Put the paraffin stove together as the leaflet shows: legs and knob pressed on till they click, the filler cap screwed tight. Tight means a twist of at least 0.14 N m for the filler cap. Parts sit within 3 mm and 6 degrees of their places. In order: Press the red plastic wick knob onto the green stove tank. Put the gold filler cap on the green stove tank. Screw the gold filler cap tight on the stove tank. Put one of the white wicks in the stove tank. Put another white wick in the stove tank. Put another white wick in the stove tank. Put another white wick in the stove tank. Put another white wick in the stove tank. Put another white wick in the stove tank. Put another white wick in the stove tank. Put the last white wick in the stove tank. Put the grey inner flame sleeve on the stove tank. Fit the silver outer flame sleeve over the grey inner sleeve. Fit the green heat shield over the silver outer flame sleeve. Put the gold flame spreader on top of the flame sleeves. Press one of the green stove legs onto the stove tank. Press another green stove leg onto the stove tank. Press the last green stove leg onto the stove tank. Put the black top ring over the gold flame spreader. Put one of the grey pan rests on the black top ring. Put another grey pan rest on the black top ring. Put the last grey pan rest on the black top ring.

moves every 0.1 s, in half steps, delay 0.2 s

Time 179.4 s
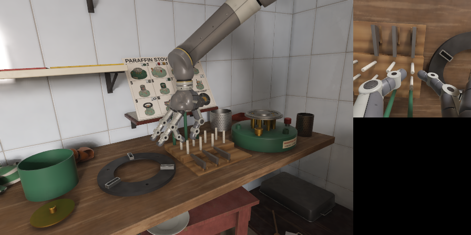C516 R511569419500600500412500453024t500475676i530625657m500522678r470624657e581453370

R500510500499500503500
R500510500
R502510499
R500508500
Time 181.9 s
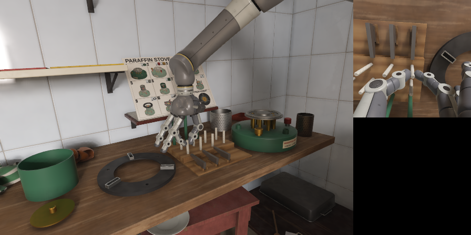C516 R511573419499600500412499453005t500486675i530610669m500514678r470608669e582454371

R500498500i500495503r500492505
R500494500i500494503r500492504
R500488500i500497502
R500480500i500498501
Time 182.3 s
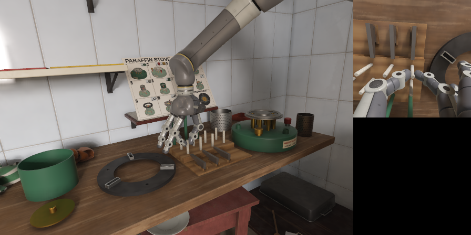C516 R511572419499600500412499453005t500486675i530603673m500514678r470599675e582454371

R501472502i500498501r500498501
R501462502i500499500
R500452500i500499500
R499442498i500498501r500499500
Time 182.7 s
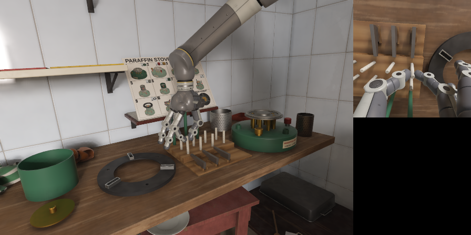C516 R511566420499600500412499453005t500486675i530600674m500514678r470595676e583451369

R504436500
R512436504i500497501
R527440509
R544446516499500498500
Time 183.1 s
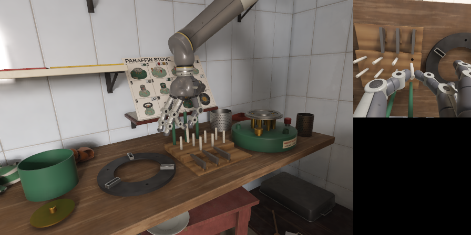C516 R512553420499600500412499453005t500486675i530598675m500514678r470594676e585445365

R561452520i500498501
R575454523
R583460527
R585468533
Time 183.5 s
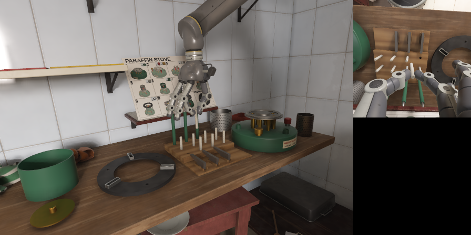C516 R524541424499600500412499453005t500486675i530596676m500514678r470594676e594438362

R584480542501500497500
R580490549
R580494554
R581496557e539510520
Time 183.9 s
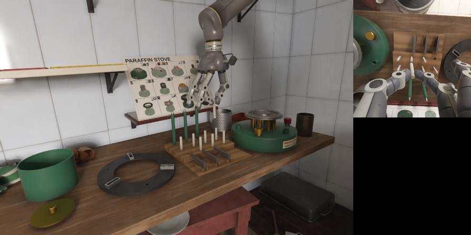C516 R543536433500600501412500453005t500486675i530595676m500514678r470594676e603434362

R582498555
R581498553
R581498553
R581498553
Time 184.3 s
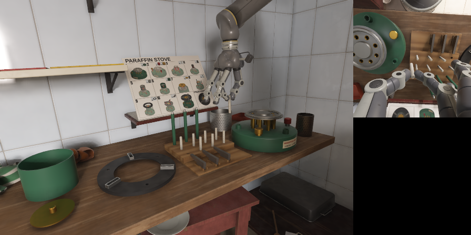C516 R561536445500600501412500453005t500486675i530595676m500514678r470594676e611436365

R580498554
R575498553
R569500547
R561502539
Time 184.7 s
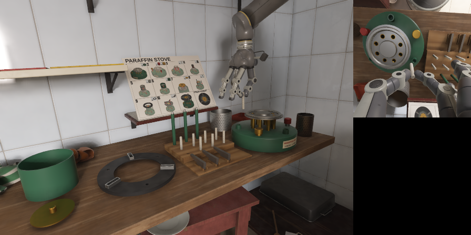C516 R578535457500600500412500453005t500486675i530595676m500514678r470594676e617440370

R554506531
R545510524
R535512519
R527512516
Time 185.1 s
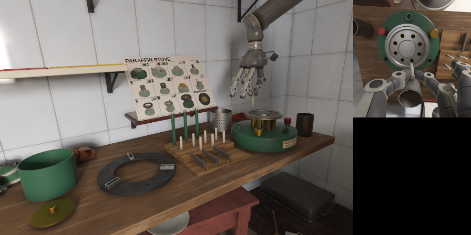C516 R589536464500600500412500453005t500486675i530595676m500514678r470594676e620444373

R521508511
R514504508
R507502502
hold
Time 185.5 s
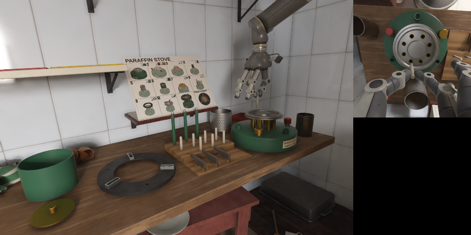C516 R595538467500600501412500453005t500486675i530595676m500514678r470594676e623446375

R500500500
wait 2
R502502499499500503500
R504504499
R504508500498500505500
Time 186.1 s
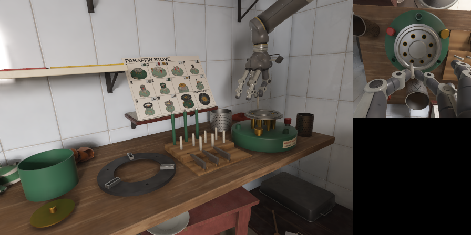C516 R595539467500600501412500453005t500486675i530595676m500514678r470594676e623447375

R503510501498500505500
R504512500498500505500
R504510499498500505500
R504510499498500505500
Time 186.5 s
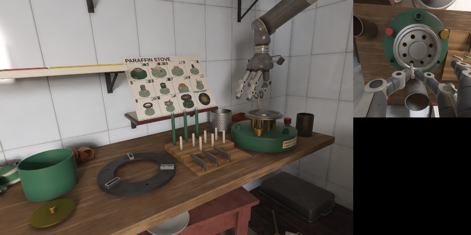C516 R596540467497600499412497453005t500486675i530595676m500514678r470594676e625448376

R502510499
R500512500
R497512499
R500512500
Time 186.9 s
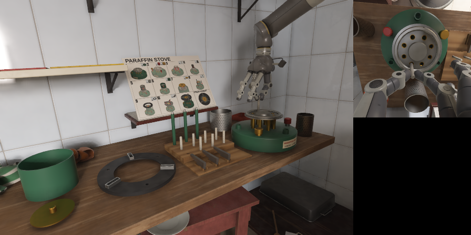C516 R597543467494600498412493453005t500486675i530595676m500514678r470594676e626449377

R502510499
R502510499
R500510500
R500512500
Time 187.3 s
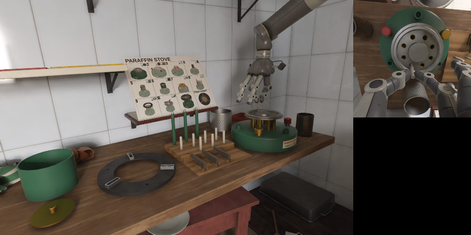C516 R597546467494600498412493453005t500486675i530595676m500514678r470594676e626450377

R500512500
R500510500
R500510500
R500512500
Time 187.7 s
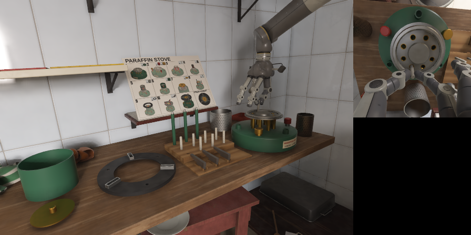C516 R597548467494600498412493453005t500486675i530595676m500514678r470594676e627451378

R498512501
R498510501
R500508500
R502506499
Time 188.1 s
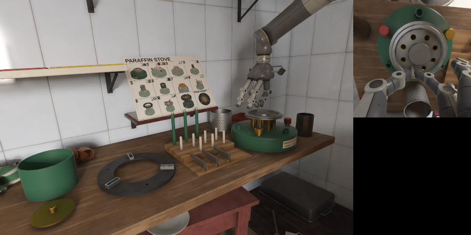C516 R596551467494600498412493453005t500486675i530595676m500514678r470594676e627452378

hold
hold
Rt500507498m500487495
Rt500503499m500494498
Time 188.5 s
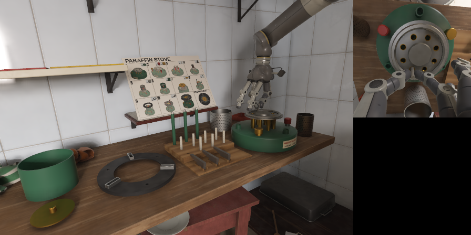C516 R597552467494600498412493453005t500486675i530595676m500514678r470594676e627452378

Rt500499500m500501500
Rt500498500m500502500
Rt500497500m500503500
Rt500496500m500504500
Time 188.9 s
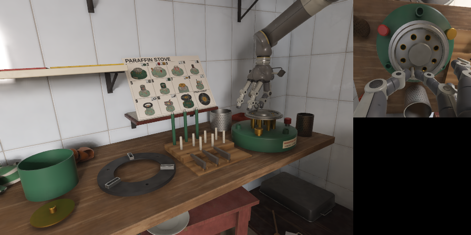C516 R597552467494600498412493453008t500484676i530595676m500516678r470594676e627452378

Rt500492500i500512493m500507500r500513494
Ri500517491m500505500r500517491
Ri500517490r500517490
Ri500516489r500516489
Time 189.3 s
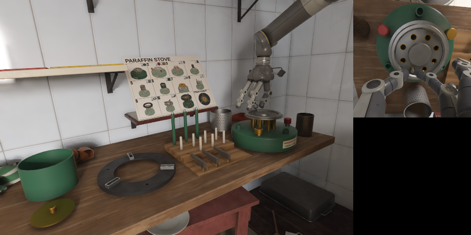C516 R597552467494600498412493453020t500478676i530604672m500521678r470604672e627452378

Ri500513490r500514489
Ri500511491r500511491
hold
hold
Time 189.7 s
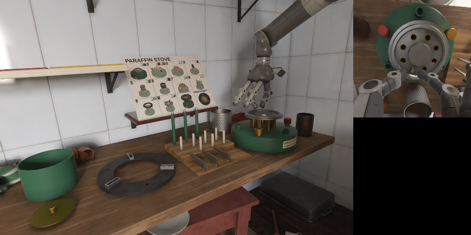C516 R597552467494600498412493453023t500476676i530621660m500522678r470621660e627452378

R500494500i500502499r500502499
R497488499
R492482495
R482478487
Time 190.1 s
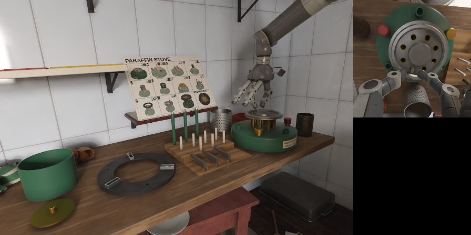C516 R596550467494600498412493453023t500476676i530625657m500522678r470625656e627452378

R462476473501500497500
R442478460502500495500
R426484451502500495500
R417492448502500495500
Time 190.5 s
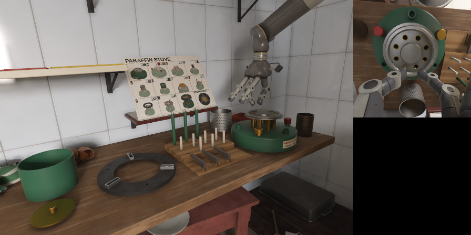C516 R589546461495600499412495453023t500476676i530625657m500522678r470625657e623446374

R413498449500500496500
R412500452500500496500
R413506455
R415510461
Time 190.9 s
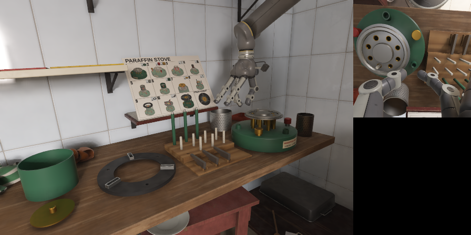C516 R570545450499600500412499453023t500476676i530625657m500522678r470625657e614440369

R414512464
R408512464
R405514463e459514505
R408514464
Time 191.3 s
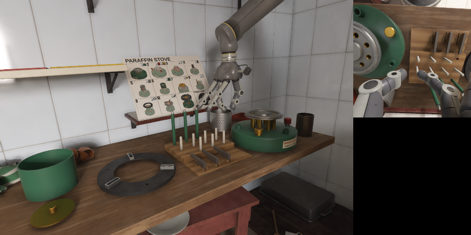C516 R550547442499600500412500453023t500476676i530625657m500522678r470625657e605441369

R414514468
R414510468
R412514469
R414518474
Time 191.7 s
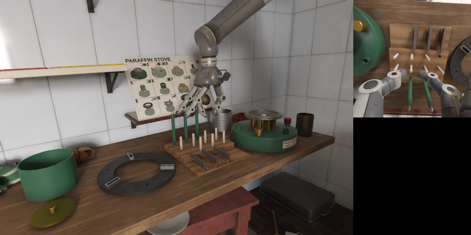C516 R530550434500600500412500453023t500476676i530625657m500522678r470625657e595444369

R421524482
R429530492
R441536501
R452540503
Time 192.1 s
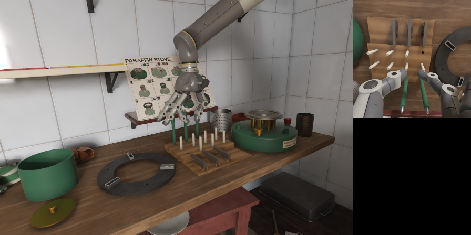C516 R512555430500600500412500453023t500476676i530625657m500522678r470625657e583452370

R469536503
R482528503
R494518500
R499512498
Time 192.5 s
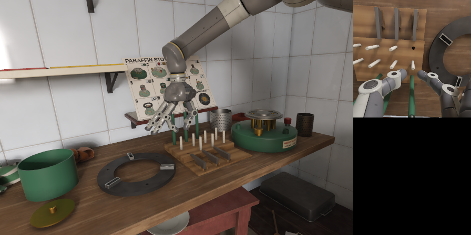C516 R504563431500600500412500453023t500476676i530625657m500522678r470625657e576460372

R500504500
hold
hold
hold
R500502500
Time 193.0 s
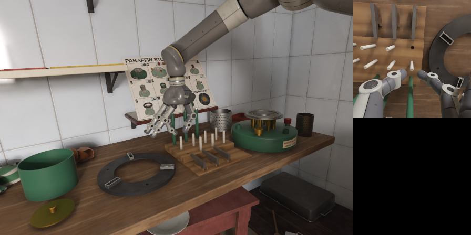C516 R504565430499600500412499453023t500476676i530625657m500522678r470625657e576461372

R500504500
R500508500
R500510500
R500510500
R502510499
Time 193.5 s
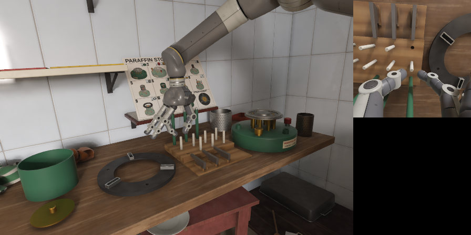C516 R504566431499600500412499453023t500476676i530625657m500522678r470625657e576462373

R502512499
R502512499
R502510499
R502510499
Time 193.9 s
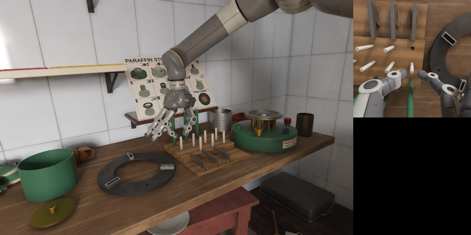C516 R504569430499600500412499453023t500476676i530625657m500522678r470625657e576463373

R502510499
R501512502
R501510502
R500508500
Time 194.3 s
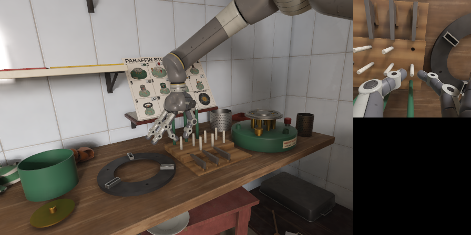C516 R505571430499600500412499453023t500476676i530625657m500522678r470625657e576464374

hold
R499502498
hold
R500500500
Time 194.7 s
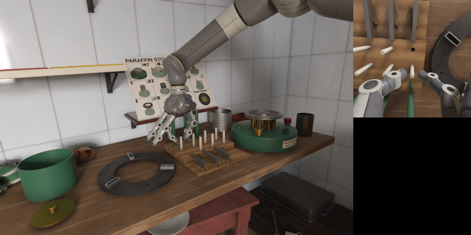C516 R504573430499600500412499453023t500476676i530625657m500522678r470625657e575464374

hold
Rt500505500m500495500
hold
Rt500505500m500495500
Rt500505500m500495500
Rt500505500m500495500
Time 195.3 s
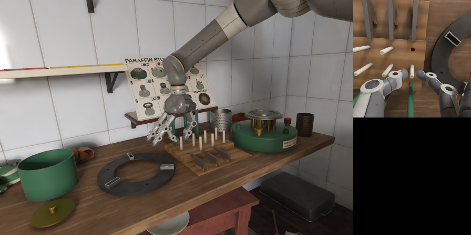C516 R504573430499600500412499453016t500479676i530625657m500518678r470625657e575464374

Rt500505500m500495500
Rt500505500m500495500
Rt500502499m500496498
Rt500505497i500496503m500491495r500497503
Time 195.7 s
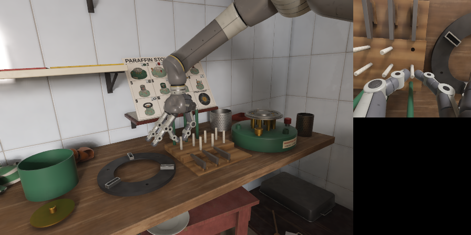C516 R504573430499600500412499453007t500484676i530625657m500514679r470625657e575464374

Rt500508496i500493506m500485493r500492506
Rt500509496i500493506r500491508
Ri500492506r500492506
Ri500492506r500492506
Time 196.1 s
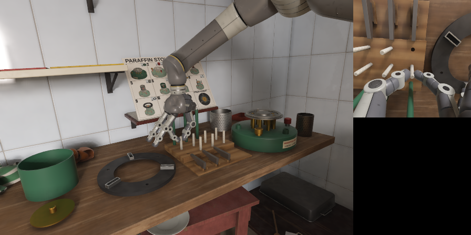C516 R504573430499600500412499453005t500484675i530619662m500513677r470618662e575464374

Ri500492506r500492506
Ri500492505r500492505
Ri500492505r500492505
Ri500492505
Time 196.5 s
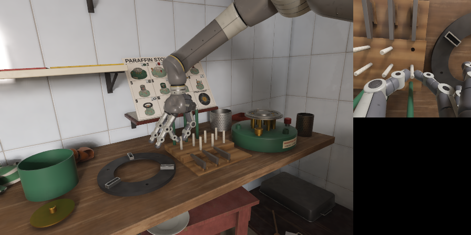C516 R504573430499600500412499453005t500485675i530610668m500513677r470610669e575464374

Ri500492505r500494503
R500496500
R500492500i500497502r500495502
R501484502i500499500r500495502
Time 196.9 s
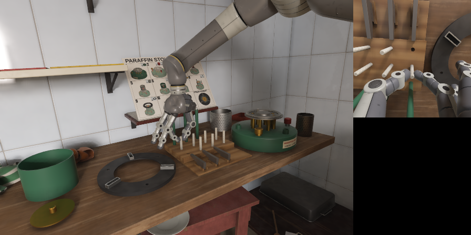C516 R504572430499600500412499453005t500485675i530601674m500513677r470601673e575464374

R501478502r500495502
R502470499
R501462497i500498501r500497501
R501450497
